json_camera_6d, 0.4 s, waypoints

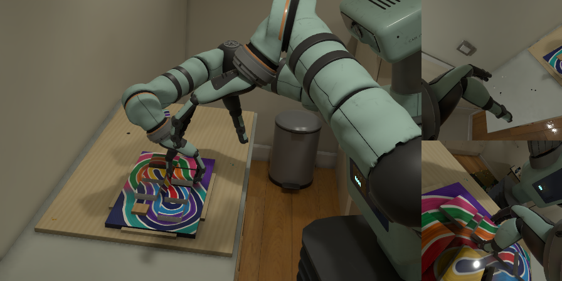R -63 83 1281, -5 89 46, 99 11 -10, 44, tips 13 11 104, 18 67 105, 4 68 105. L 0 -4 813, -5 89 46, 99 -2 15, 81, tips 13 10 103, 18 -89 104, 3 -90 105. Base. Camera 1565, 6 -89 -46
{"right": {"position": [-0.063, 0.083, 1.281], "rotation": [0.139, -0.445, 0.885, 0.989, 0.110, -0.100], "gripper": 0.044, "thumb": [0.013, 0.011, 0.104], "index": [0.018, 0.067, 0.105], "middle": [0.004, 0.068, 0.105]}, "left": {"position": [0.000, -0.004, 0.813], "rotation": [-0.141, -0.460, 0.876, 0.988, -0.018, 0.150], "gripper": 0.081, "thumb": [0.013, 0.010, 0.103], "index": [0.018, -0.089, 0.104], "middle": [0.003, -0.090, 0.105]}, "base": [0.000, 0.000, 0.000]}

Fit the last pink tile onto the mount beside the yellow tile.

{"right": {"position": [-0.065, 0.086, 1.282], "rotation": [0.139, -0.445, 0.885, 0.989, 0.110, -0.100], "gripper": 0.030, "thumb": [0.014, 0.031, 0.101], "index": [0.017, 0.054, 0.103], "middle": [0.004, 0.062, 0.104]}, "left": {"position": [0.000, -0.004, 0.813], "rotation": [-0.141, -0.461, 0.876, 0.988, -0.017, 0.151], "gripper": 0.081, "thumb": [0.013, 0.010, 0.103], "index": [0.018, -0.089, 0.104], "middle": [0.003, -0.090, 0.105]}, "base": [0.000, 0.000, 0.000]}
